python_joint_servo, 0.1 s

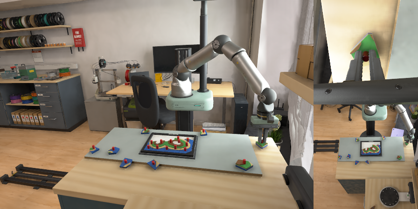R joints -49 55 -5 80 5 44 37, 466 443 36, 0 0 -100, 10 -99 0, 10. Torso joints 593. Base. Camera 1441 170 544, -92 -24 -31, -23 97 -6
arm.servo_j([-0.855, 0.965, -0.080, 1.401, 0.096, 0.776, 0.638])
arm.gripper.move(0.010)
torso.move(0.593)
base.move(0.000, 0.000, 0.000)

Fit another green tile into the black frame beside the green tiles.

arm.servo_j([-0.856, 0.920, -0.083, 1.405, 0.092, 0.818, 0.640])
arm.gripper.move(0.000)
